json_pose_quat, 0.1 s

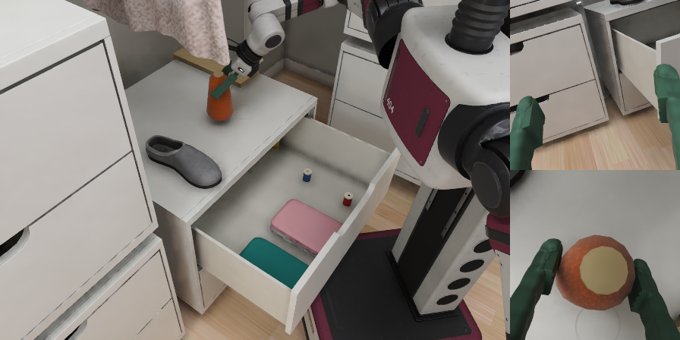R 401 -457 346, 62 -13 -77, -21 -98 0, 59. L 299 326 232, 53 -84 -7, -84 -54 3, 100. Camera 461 520 1020, -12 -69 -72, -99 15 1
{"right": {"position": [0.401, -0.457, 0.346], "rotation": [0.036, 0.937, -0.099, 0.334], "gripper": 0.059}, "left": {"position": [0.299, 0.326, 0.232], "rotation": [0.336, 0.645, -0.344, 0.594], "gripper": 0.100}}

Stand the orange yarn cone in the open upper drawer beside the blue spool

{"right": {"position": [0.375, -0.411, 0.348], "rotation": [0.009, 0.943, -0.023, 0.331], "gripper": 0.046}}
